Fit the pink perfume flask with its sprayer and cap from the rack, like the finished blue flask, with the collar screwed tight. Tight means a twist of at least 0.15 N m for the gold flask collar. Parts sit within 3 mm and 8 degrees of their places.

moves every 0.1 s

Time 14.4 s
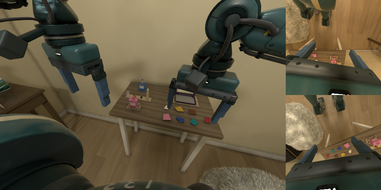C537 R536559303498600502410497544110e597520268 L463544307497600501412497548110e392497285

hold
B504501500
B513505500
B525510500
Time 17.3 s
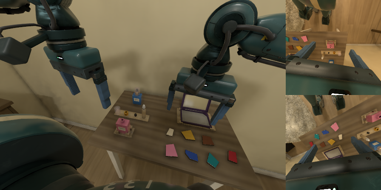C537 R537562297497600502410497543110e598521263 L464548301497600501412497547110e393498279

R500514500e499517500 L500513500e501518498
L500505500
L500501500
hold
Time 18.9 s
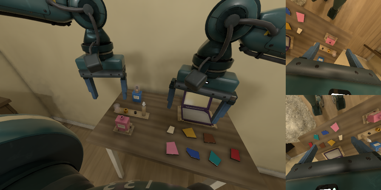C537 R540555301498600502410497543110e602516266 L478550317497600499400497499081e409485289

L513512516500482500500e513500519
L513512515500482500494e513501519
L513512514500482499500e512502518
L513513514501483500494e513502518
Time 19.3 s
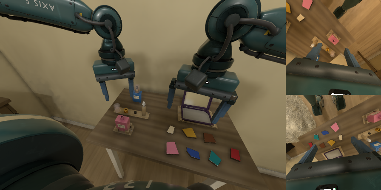C537 R540555301498600502410497543110e602516266 L484556323497600498404497472069e415485297

L513512515501483500500e513503518
L513512516500482500494e513504518
L512512516500482499500e513505518
L513512516500482499493e512506517
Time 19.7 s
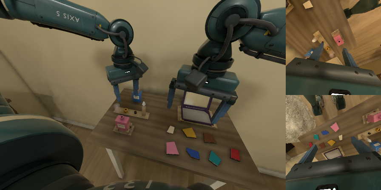C537 R540555301498600502410497543110e602516266 L490561330498600498415497447057e421486305

L513512516500482500500e513507517
L513512516500482500494e514508517
L513512515501482500500e513508516
L514512515501482500494e513509516
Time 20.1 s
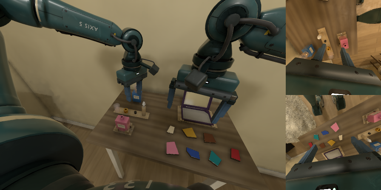C537 R540555301498600502410497543110e602516266 L497566338498600497434496425044e427489313

L513512515500482499500e512510516
L512512515500482499494e511510515
L512512515500482500500e512511514
L512512515500483500496e513512514
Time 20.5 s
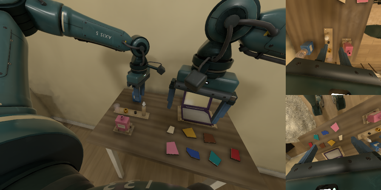C537 R540555301498600502410497543110e602516266 L502572345499600496457496410033e433494320

L511511513500485500500e510513513
L509509511501487500500e507512511
L506506509501490500500
L505504507500494499500
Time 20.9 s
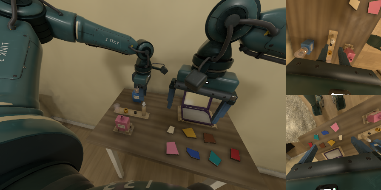C537 R540555301498600502410497543110e602516266 L506575350499600497473497404032e437499324

L503502503500497499500
L501501501500499500503
hold
L499500500500500500496
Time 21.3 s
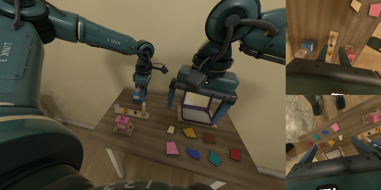C537 R540555301498600502410497543110e602516266 L506576350500600496475497403035e438499325

hold
L500500500
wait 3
L500504500500500500503
L500508499500500500496
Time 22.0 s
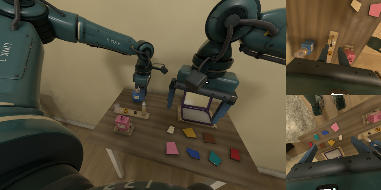C537 R540555301498600502410497543110e602516266 L506576350500600497475497403032e438499325

L500512499
L501515500500500500491
L501517500
L500516500
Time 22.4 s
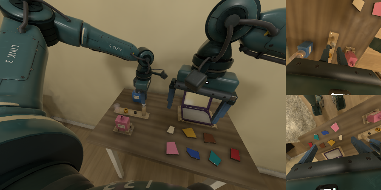C537 R540555301498600502410497543110e602516266 L507583350500600497475497403023e439501326

L500513500
L500509501
hold
L500501501501500500503
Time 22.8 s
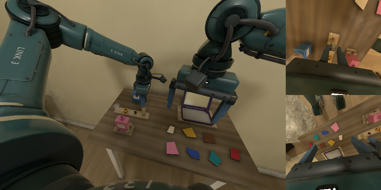C537 R540555301498600502410497543110e602516266 L507587350500600496475497403023e440502327

L500500500
L500500500500500500496
L500500500
hold
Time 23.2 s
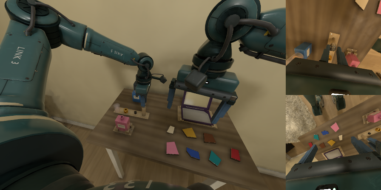C537 R540555301498600502410497543110e602516266 L507587350500600497475497403022e440502327

hold
L500500500500500500495
hold
L500500500500500500495
